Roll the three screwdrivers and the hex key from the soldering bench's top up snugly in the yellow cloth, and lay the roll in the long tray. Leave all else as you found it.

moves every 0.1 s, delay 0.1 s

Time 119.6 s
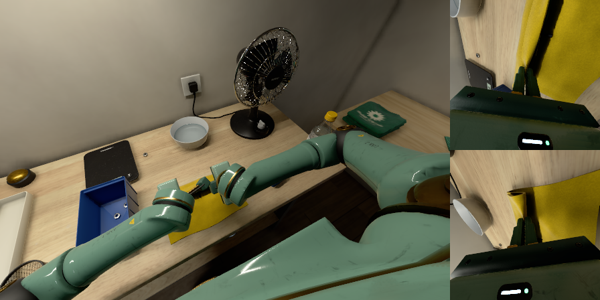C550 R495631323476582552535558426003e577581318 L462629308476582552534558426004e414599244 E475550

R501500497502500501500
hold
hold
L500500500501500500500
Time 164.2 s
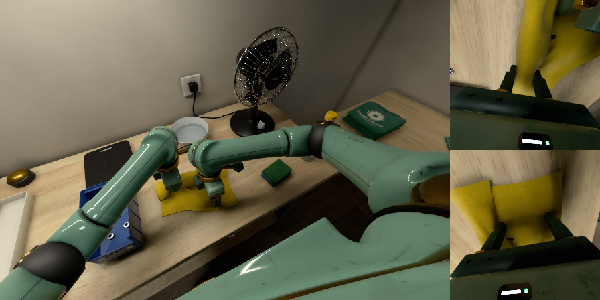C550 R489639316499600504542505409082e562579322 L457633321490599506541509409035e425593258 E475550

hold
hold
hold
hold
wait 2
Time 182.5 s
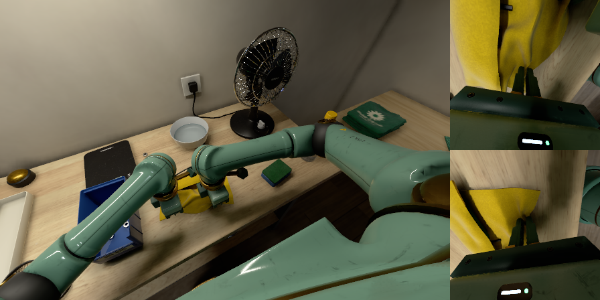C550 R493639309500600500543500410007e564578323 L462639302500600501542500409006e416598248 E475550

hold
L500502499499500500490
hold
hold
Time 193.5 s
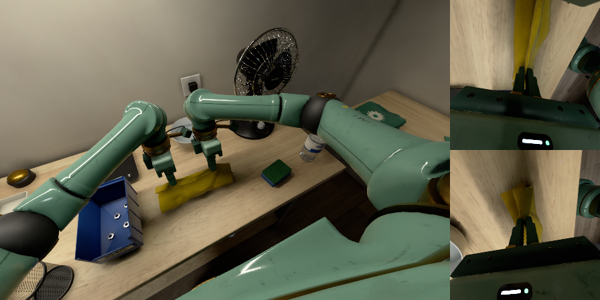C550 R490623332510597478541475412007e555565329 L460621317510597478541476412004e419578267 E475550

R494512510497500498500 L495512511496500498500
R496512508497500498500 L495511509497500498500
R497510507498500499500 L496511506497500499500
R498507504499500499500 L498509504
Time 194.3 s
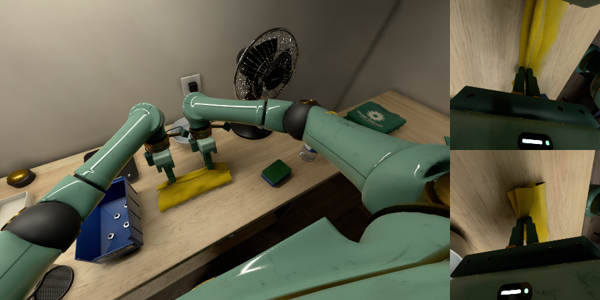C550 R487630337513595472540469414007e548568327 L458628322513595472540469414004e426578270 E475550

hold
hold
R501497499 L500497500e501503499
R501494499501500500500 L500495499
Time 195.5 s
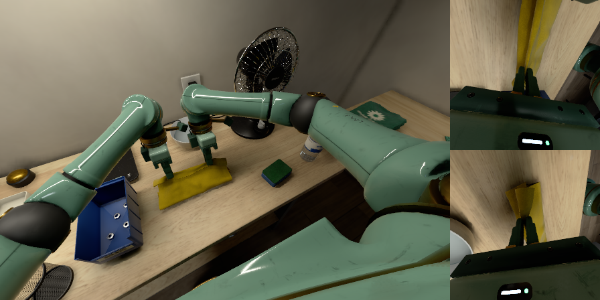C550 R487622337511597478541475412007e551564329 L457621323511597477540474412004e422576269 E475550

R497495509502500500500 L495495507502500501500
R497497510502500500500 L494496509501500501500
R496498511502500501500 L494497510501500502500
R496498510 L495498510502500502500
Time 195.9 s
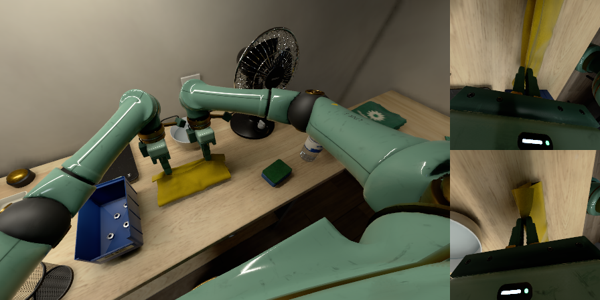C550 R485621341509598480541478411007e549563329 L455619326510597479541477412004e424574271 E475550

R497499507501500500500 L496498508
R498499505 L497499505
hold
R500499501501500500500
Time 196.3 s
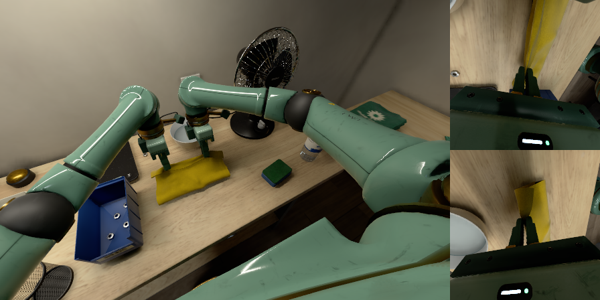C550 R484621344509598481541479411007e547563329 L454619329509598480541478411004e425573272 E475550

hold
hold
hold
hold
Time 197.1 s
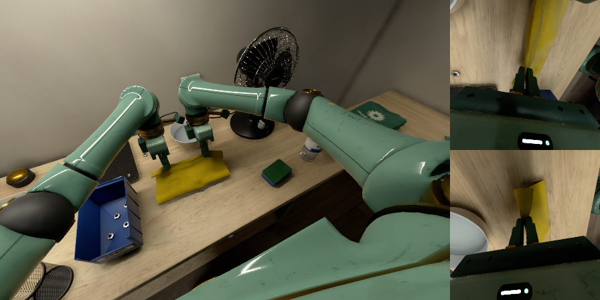C550 R484621344509598481541479411007e547563329 L454619329509598480541478411004e425573272 E475550

hold
hold
hold
hold
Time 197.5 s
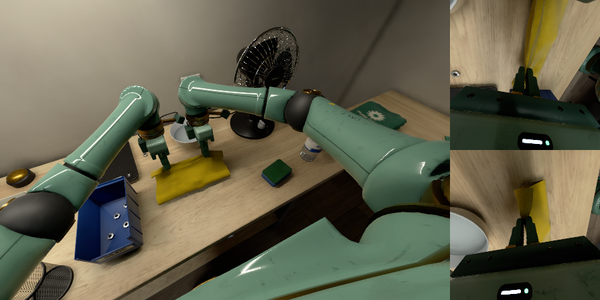C550 R484621344509598481541479411007e547563329 L454619329509598480541478411004e425573272 E475550

hold
hold
hold
hold
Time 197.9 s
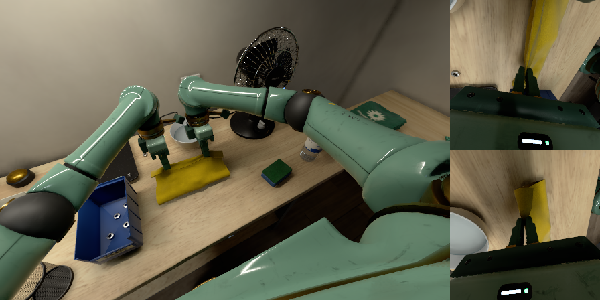C550 R484621344509598481541479411007e547563329 L454619329509598480541478411004e425573272 E475550

R500501502 L499501501
R499503504501500500500 L498504503501500501500
R497506505 L497507504502500501500
R496509505501499500500 L497509504
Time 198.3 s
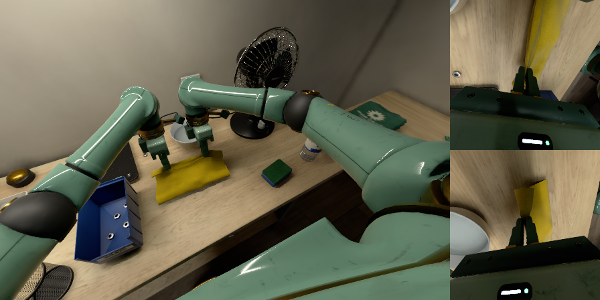C550 R483622345509598482541480411007e546564329 L453621330509598482541480411004e426574272 E475550

R497511505502499500500 L498511504502500501500
R498512504502500501500 L499512503503500502500
R499512503502500501500 L499513502503500502500
R500512503503500501500 L500513500503500501500
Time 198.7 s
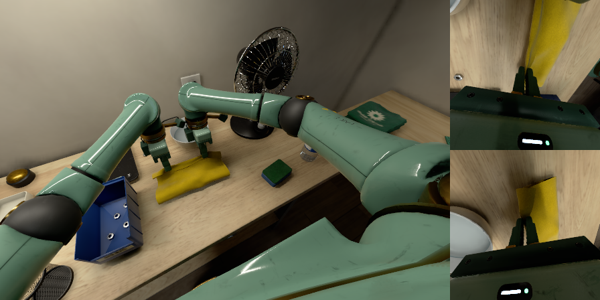C550 R482627347508598484542482411007e544566328 L453626332507599485542483411004e427576271 E475550

R500512502503500501500 L500513498503500501500
R500512502503500501500 L500513497503500502500
R501512502503500501500 L501513497502500502500
R502513501503500502500 L501512497503501501500
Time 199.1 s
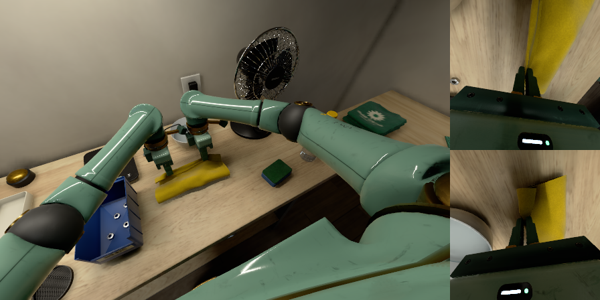C550 R482633348506599488542486410007e545570327 L453632331506599488542487410004e427580269 E475550

R502511500503500502500 L501511496503501501500
R502508499503500501500 L500510495502500502500
R502505499503500500500 L500507496
R502504499502500500500 L499504497501500501500
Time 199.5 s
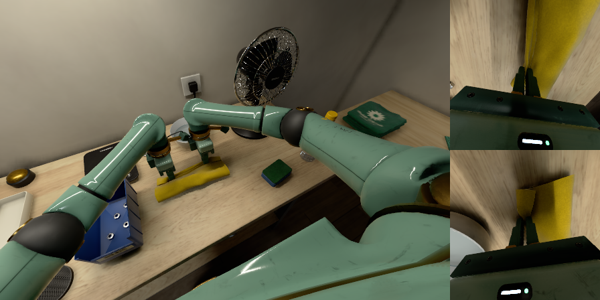C550 R482637348504600492542491410007e547572326 L454636330504600492542491410004e426583266 E475550

L499502498
hold
hold
hold
hold
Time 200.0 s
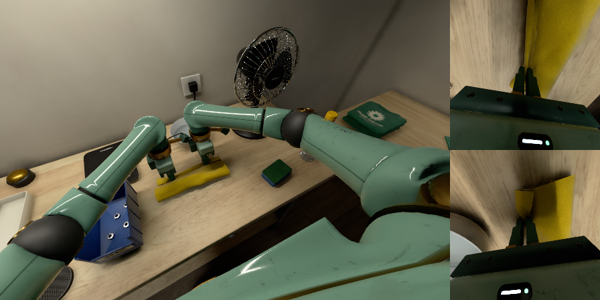C550 R482637348504600492542492410007e547573326 L454636329504600493542492409004e426584266 E475550

hold
hold
hold
hold
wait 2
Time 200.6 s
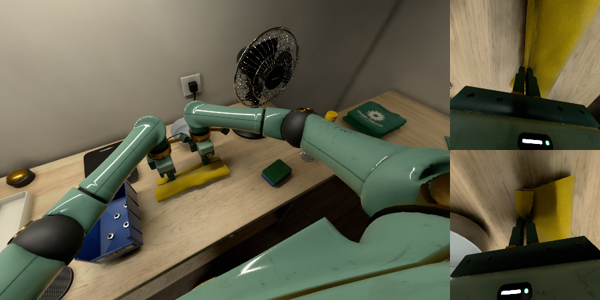C550 R482637348504600492542492410007e547573326 L454636329504600493542492409004e426584266 E475550

hold
hold
hold
hold
hold
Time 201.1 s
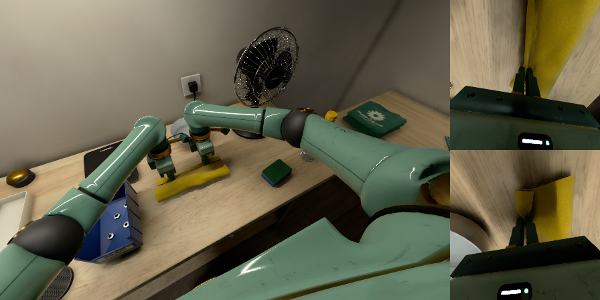C550 R482637348504600492542492410007e547573326 L454636329504600493542492409004e426584266 E475550

hold
hold
hold
hold
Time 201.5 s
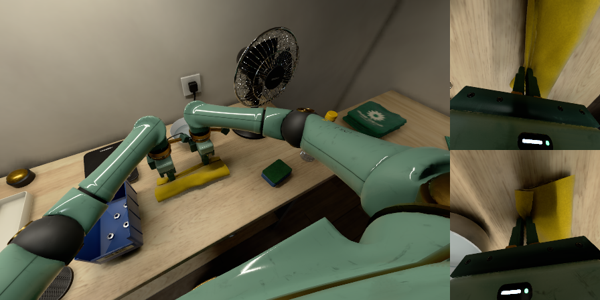C550 R482637348504600492542492410007e547573326 L454636329504600493542492409004e426584266 E475550

hold
hold
hold
R501500499 L500501499
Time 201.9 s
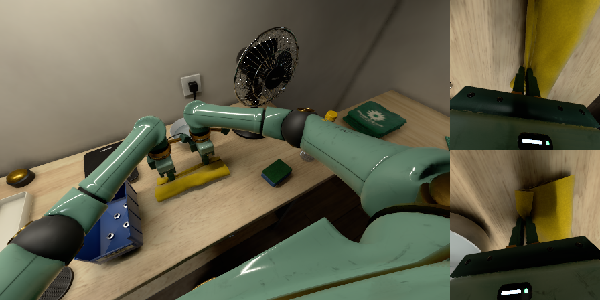C550 R482637348504600492542492410007e547573326 L454636329504600493542492409004e426584266 E475550

R500501498 L501502500499499501500
R500501497 L502502500
R501501496 L502502499
R502501495 L501501498
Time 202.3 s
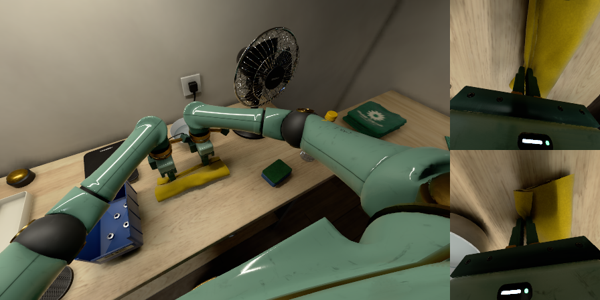C550 R482638347504600493542492410007e547573325 L454637330503600492542491410004e427583266 E475550

R502501494 L500500497
R502499493 L501500497
R503498494 L501499497
R503497494 L501498497
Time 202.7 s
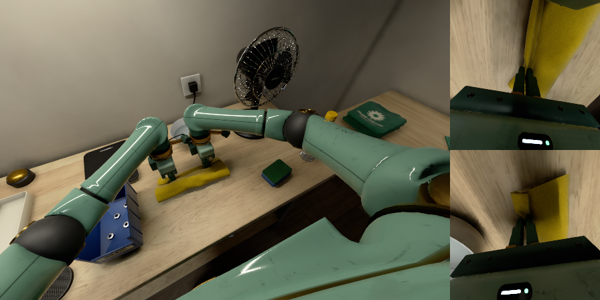C550 R483638344504600493542492410007e549573325 L455637329503600492543491410004e426584266 E475550

R502496494 L501498497
R502495494 L501498498
R503494494 L501498498
R502494495499500500500 L501498498
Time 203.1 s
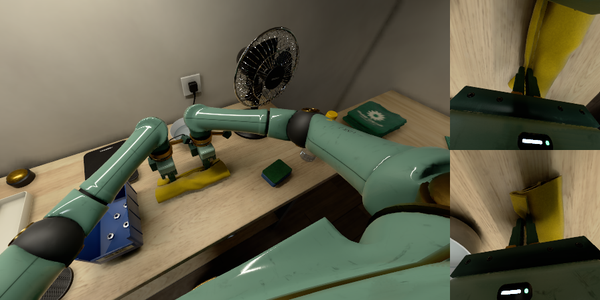C550 R484636342504600493542492410007e552572326 L455636328503600492542491410004e426584265 E475550

R501495496 L501498498
R501497497 L501497498
R501498497 L501497498
R501499498
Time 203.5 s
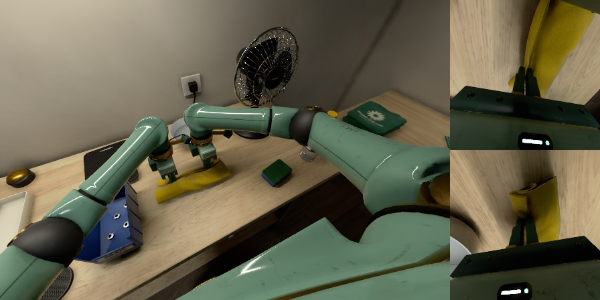C550 R485634340504600492542491410007e552572326 L455635327503600492542491410004e425584265 E475550

hold
hold
R499497502 L499496502
R497493504499500499500 L498493504499500500500
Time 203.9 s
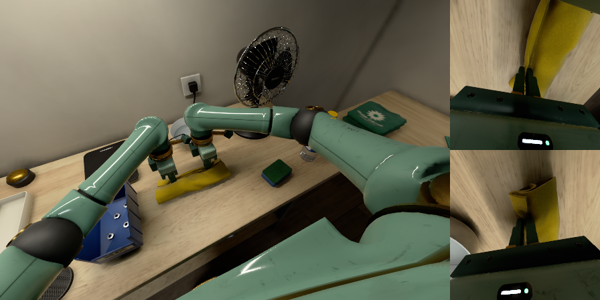C550 R485634340504600492542491410007e552571326 L455635327503600492542491410004e425584265 E475550

R496490506498500499500 L498490505498501499500
R496488506497500499500 L498486506
R498486503497501498500 L500484503498500499500
R500485500497500498500 L501483500497500498500
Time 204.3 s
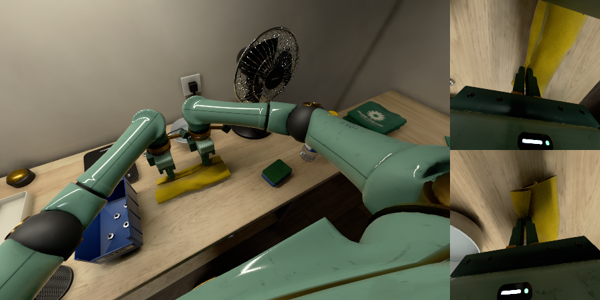C550 R483630343506599488542487410006e549568328 L455630329505599489542488410004e426580268 E475550

R502484496497500499500 L502483497497500498500e501494503
R503482493497500499500 L503482494497500499500
R506482491497500498500 L504482491497500499500
R507483489497500498500 L504482490497500499500
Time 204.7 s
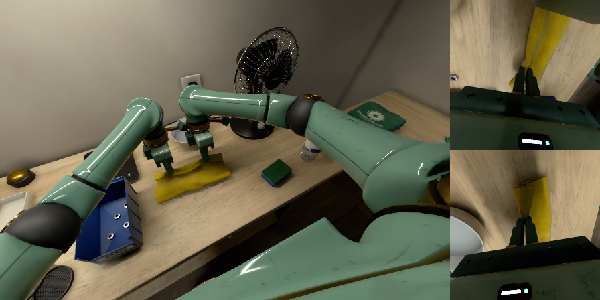C550 R484623341508598484541482411006e550564329 L455623328507599485541484410004e424577269 E475550

R506486488497500498500 L504485489497500498500
R505489487497500499500 L505486488497500498500
R506491487498500499500 L506489487496500499500e487488502
R507492485498500499500 L506490486496500499500
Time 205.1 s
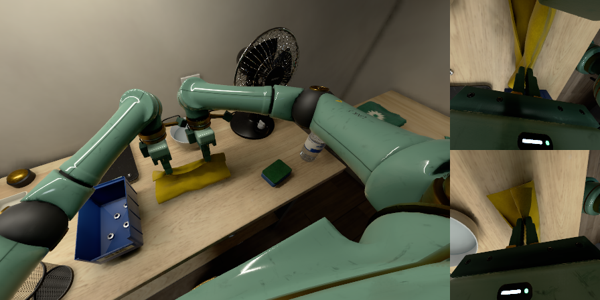C550 R487617336510598480541478411006e553560330 L458616323509598481541479411004e420574270 E475550

R507492484497500499500 L507490484497500498500
R506492483497500498500 L508491482497500498500
R506494484 L508494483
R506495487498500499500 L506495486498500499500
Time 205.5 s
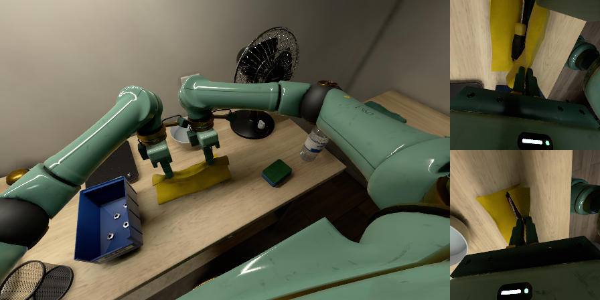C550 R489614329511597477540475412006e556558331 L461612316510597478540475412004e415571269 E475550

R506496490 L505497489498500499500
R504498493 L504498492
R502499496499500500500 L502499495
L501499498499500500500
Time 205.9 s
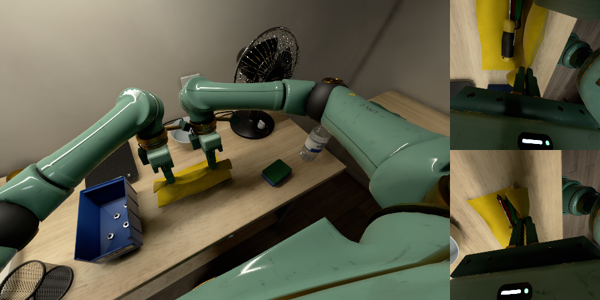C550 R492612325512596476540473412006e557557331 L463611312511596476540474412004e413571268 E475550

hold
hold
hold
hold
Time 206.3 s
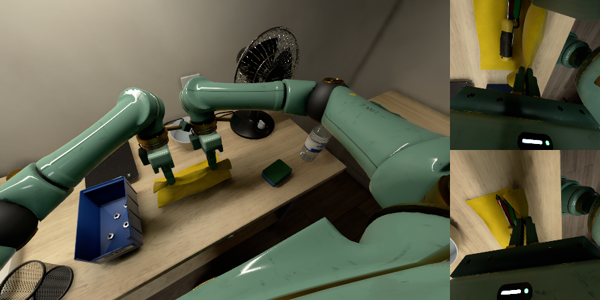C550 R492612325512596475540472413006e557557331 L463611312511596475540473413004e413570269 E475550

L500500499
hold
hold
hold
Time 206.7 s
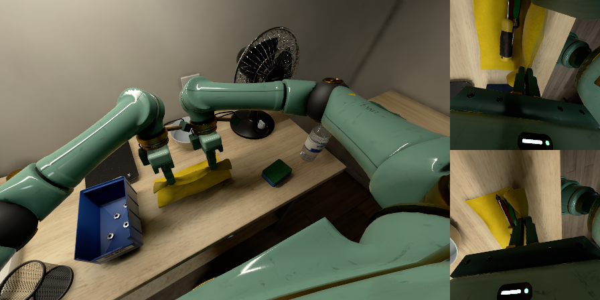C550 R492612325512596475540472413006e557557331 L463611312511596475540473413004e413570269 E475550

hold
hold
hold
hold
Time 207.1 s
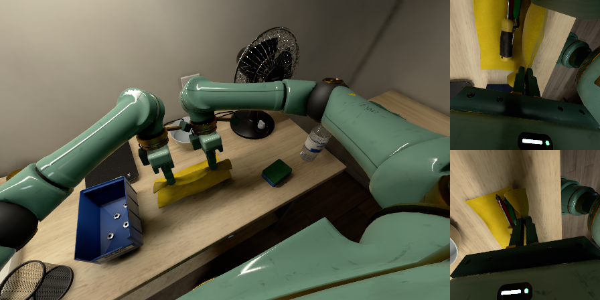C550 R492612325512596475540472413006e557557331 L463611312511596475540473413004e413570269 E475550

hold
hold
hold
hold
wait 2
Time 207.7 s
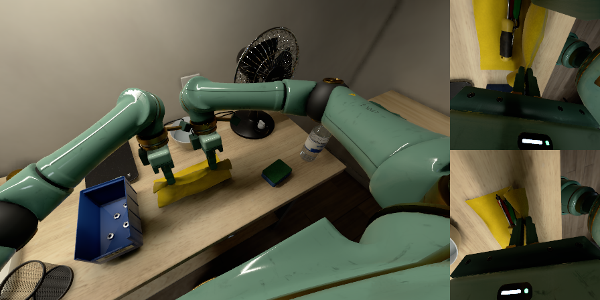C550 R492612325512596475540472413006e557557331 L463611312511596475540473413004e413570269 E475550

hold
hold
hold
hold
hold
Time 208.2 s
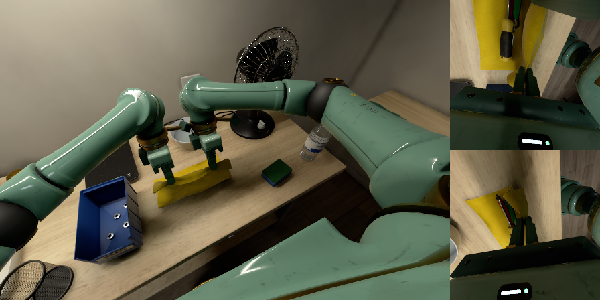C550 R492612325512596475540472413006e557557331 L463611312511596475540473413004e413570269 E475550

hold
hold
hold
hold
hold
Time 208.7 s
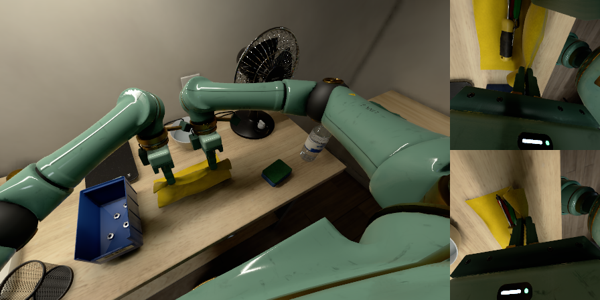C550 R492612325512596475540472413006e557557331 L463611312511596475540473413004e413570269 E475550

hold
hold
hold
hold
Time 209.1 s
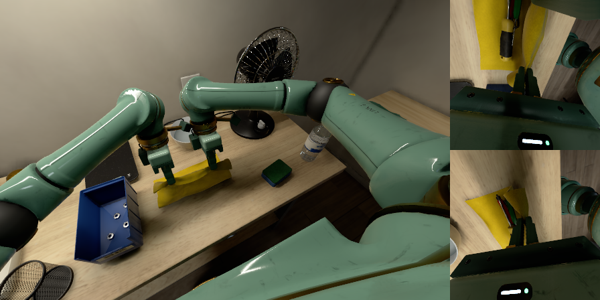C550 R492612325512596475540472413006e557557331 L463611312511596475540473413004e413570269 E475550

hold
hold
R500499499
R502500496501500500500 L502500496501500500500
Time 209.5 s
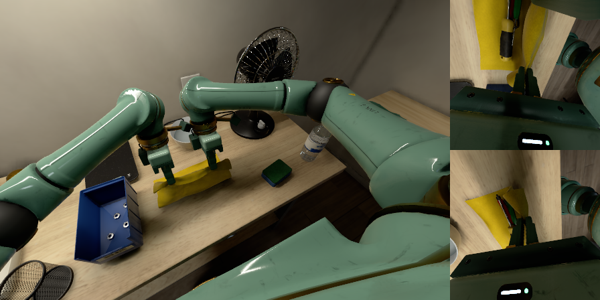C550 R492612325512596475540472413006e557557331 L463611312511596475540473413004e413570269 E475550

R505501492502500501500 L505502491502500500500
R507502486503500502500e511506497 L508504485503500501500
R508503483505499502500 L509505482503500502500
R510505481505499502500 L510508479504499502500
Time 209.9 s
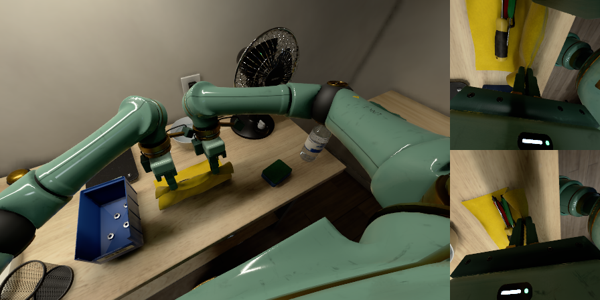C550 R494614320510598480541478412006e561560330 L465613306509597480541478411004e411574266 E475550

R511508480505500503500 L510511478505499502500e496516489
R510510481505500503500 L509512479505500502500
R509512482505500502500 L509513481505500503500
R509516483505500502500 L508515482505500503500
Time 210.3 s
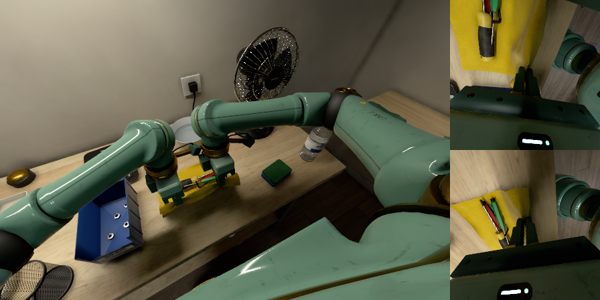C550 R499618312506599488542487410006e567563329 L470619297506599488542487410004e410580261 E475550

R509519483505500502500 L507516482505501502500
R508520484505500502500 L507518483505500502500e503519487
R506519485504500502500 L507520485505500503500
R505520486504500502500 L507521487505500503500
